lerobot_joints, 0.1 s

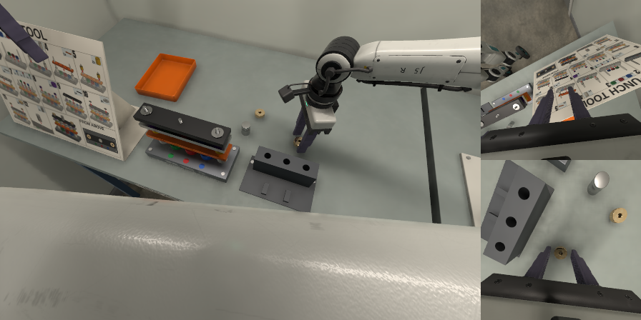R joints 91 31 -110 93 -90 70 -35, 473 -142 20, 0 0 -100, 99 13 0, 52. L joints 123 62 -112 77 -77 100 -20, 480 460 262, 0 0 -100, 55 84 0, 38. Torso joints 409. Base. Head 5 62. Camera 134 6 508, 47 4 -88, 9 -100 0
{"right_j1.pos": 90.9, "right_j2.pos": 30.6, "right_j3.pos": -110.3, "right_j4.pos": 93.3, "right_j5.pos": -90.1, "right_j6.pos": 70.3, "right_j7.pos": -34.9, "right_grip.pos": 41, "left_j1.pos": 122.5, "left_j2.pos": 62.5, "left_j3.pos": -111.8, "left_j4.pos": 77.3, "left_j5.pos": -77.5, "left_j6.pos": 100.4, "left_j7.pos": -20.2, "left_grip.pos": 29, "t1.pos": 408.5, "forward.pos": 0.0, "left.pos": 0.0, "turn_left.pos": 0.0, "pan.pos": 5.0, "tilt.pos": 62.1}

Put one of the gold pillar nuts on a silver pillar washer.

{"right_j1.pos": 91.0, "right_j2.pos": 30.6, "right_j3.pos": -110.3, "right_j4.pos": 93.3, "right_j5.pos": -90.1, "right_j6.pos": 70.3, "right_j7.pos": -34.9, "right_grip.pos": 17, "left_j1.pos": 122.5, "left_j2.pos": 62.5, "left_j3.pos": -111.8, "left_j4.pos": 77.3, "left_j5.pos": -77.5, "left_j6.pos": 100.4, "left_j7.pos": -20.2, "left_grip.pos": 29, "t1.pos": 408.6, "forward.pos": 0.0, "left.pos": 0.0, "turn_left.pos": 0.0, "pan.pos": 5.0, "tilt.pos": 62.0}
